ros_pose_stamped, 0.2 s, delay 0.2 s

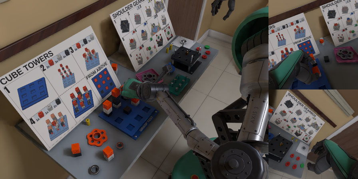R 431 -172 1035, 10 2 -100, 97 22 10, 40, tips 15 19 124, 21 74 125, 4 74 125, -12 75 122, -27 77 109. L 362 372 873, 25 -27 -93, -93 -34 -15, 22, tips 15 -21 124, 15 -72 126, 7 -44 68, -10 -41 60, -21 -39 54. Camera -134 738 1519, 57 -41 -71, -58 -82 1
right_pose: {position: {x: 0.4311, y: -0.1715, z: 1.0345}, orientation: {x: 0.622, y: 0.782, z: 0.036, w: 0.032}}
right_gripper: {position: 0.0399}
right_thumb: {thumb_x: 0.0149, thumb_y: 0.0194, thumb_z: 0.1240}
right_index: {index_x: 0.0210, index_y: 0.0743, index_z: 0.1253}
right_middle: {middle_x: 0.0040, middle_y: 0.0743, middle_z: 0.1251}
right_ring: {ring_x: -0.0124, ring_y: 0.0754, ring_z: 0.1217}
right_little: {little_x: -0.0273, little_y: 0.0769, little_z: 0.1091}
left_pose: {position: {x: 0.3617, y: 0.3722, z: 0.8730}, orientation: {x: 0.797, y: -0.574, z: 0.183, w: 0.036}}
left_gripper: {position: 0.0220}
left_thumb: {thumb_x: 0.0150, thumb_y: -0.0209, thumb_z: 0.1244}
left_index: {index_x: 0.0153, index_y: -0.0718, index_z: 0.1256}
left_middle: {middle_x: 0.0069, middle_y: -0.0440, middle_z: 0.0677}
left_ring: {ring_x: -0.0099, ring_y: -0.0414, ring_z: 0.0602}
left_little: {little_x: -0.0213, little_y: -0.0389, little_z: 0.0544}

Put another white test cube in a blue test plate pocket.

right_pose: {position: {x: 0.4310, y: -0.1719, z: 1.0339}, orientation: {x: 0.622, y: 0.781, z: 0.036, w: 0.032}}
right_gripper: {position: 0.0403}
right_thumb: {thumb_x: 0.0153, thumb_y: 0.0189, thumb_z: 0.1238}
right_index: {index_x: 0.0210, index_y: 0.0745, index_z: 0.1253}
right_middle: {middle_x: 0.0041, middle_y: 0.0745, middle_z: 0.1252}
right_ring: {ring_x: -0.0124, ring_y: 0.0752, ring_z: 0.1217}
right_little: {little_x: -0.0272, little_y: 0.0767, little_z: 0.1091}
left_pose: {position: {x: 0.4119, y: 0.3524, z: 0.9073}, orientation: {x: 0.834, y: -0.519, z: 0.185, w: 0.043}}
left_gripper: {position: 0.0229}
left_thumb: {thumb_x: 0.0151, thumb_y: -0.0207, thumb_z: 0.1244}
left_index: {index_x: 0.0153, index_y: -0.0723, index_z: 0.1256}
left_middle: {middle_x: 0.0059, middle_y: -0.0440, middle_z: 0.0737}
left_ring: {ring_x: -0.0099, ring_y: -0.0407, ring_z: 0.0644}
left_little: {little_x: -0.0208, little_y: -0.0390, little_z: 0.0585}
